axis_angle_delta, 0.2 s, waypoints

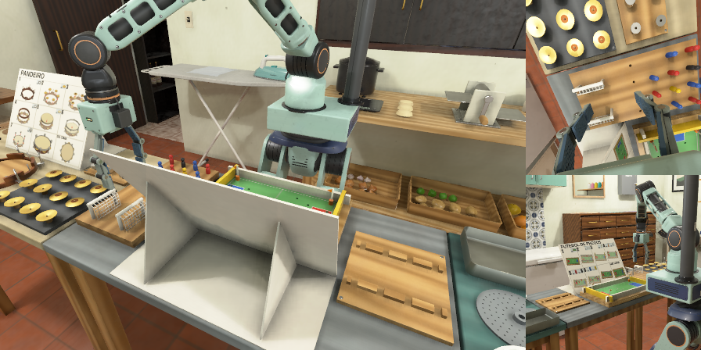R 537 -293 937, -1 1 -100, -100 1 1, 92. Base. Camera 960 274 1296, -79 -36 -50, -42 91 1

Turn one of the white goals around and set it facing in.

position: 3.6 -2.8 -0.8; rotation: -0.32 -0.95 0.01 0.7; gripper: 9.2
base: 0.0 0.0 0.0
